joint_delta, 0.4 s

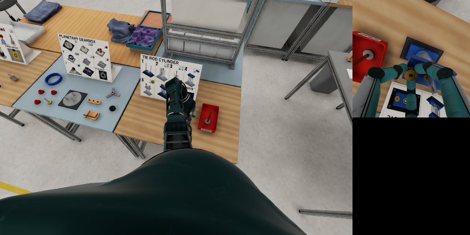R joints -15 37 52 -37 -105 -69, 544 57 955, 0 -1 -100, 19 98 0, 18, tips 0 -16 152, 14 8 151, -17 10 153. Torso joints 842. Base. Camera 93 15 1720, 49 11 -87, 21 -98 0

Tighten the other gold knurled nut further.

R509540426538463610501t500528483i469483476m536478472 B500500500
